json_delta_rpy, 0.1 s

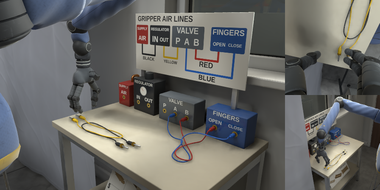R 712 70 58, 0 0 -100, -98 18 0, 72, tips 0 -48 177, 15 46 178, -15 47 178. Camera -191 -627 447, 87 40 -29, 42 -91 -1

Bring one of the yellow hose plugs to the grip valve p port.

{"arm": {"position": {"x": -0.5, "y": 0.3, "z": -6.9}, "rotation": {"roll": 0.0, "pitch": 0.0, "yaw": 0.5}}}
